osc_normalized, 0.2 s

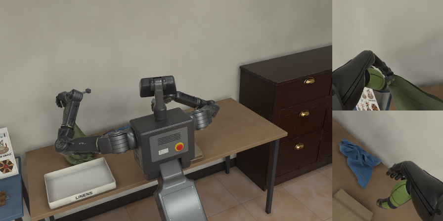R 442 -142 244, 18 3 -98, 97 17 18, 70, tips 15 4 125, 21 90 126, 4 89 125, -13 90 121, -28 92 108. L 626 389 360, 47 17 -87, -80 -33 -50, 0, tips 17 -37 124, 21 -50 126, 8 -48 126, -13 -47 121, -28 -49 109. Base. Camera -1234 488 1166, 82 -34 -45, -41 -91 -6

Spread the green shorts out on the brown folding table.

[0.000, 0.000, 0.000, 0.000, 0.000, 0.000, -0.48, 0.000, 0.000, 0.000, 0.000, 0.000, 0.000, 0.000, 0.000, 0.000, 0.000, 0.000, 0.000, 0.000, 0.000, 0.000, -0.026, -0.011, 0.195, 0.031, -0.066, -0.096, 1.00, 0.000, 0.000, 0.000, 0.000, 0.000, 0.000, 0.000, 0.000, 0.000, 0.000, 0.000, 0.000, 0.000, 0.000, 0.000, 0.000, 0.000, 0.000]
